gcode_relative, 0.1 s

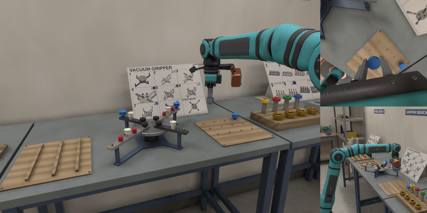R 776 -72 136, 0 -1 -100, 81 -58 1, 34. Camera -25 487 412, 89 -35 -30, -37 -93 -2

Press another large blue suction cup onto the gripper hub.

G91 G1 X-7.2 Y25.5 Z0.0 A0.0 B0.0 C0.9 S23.6
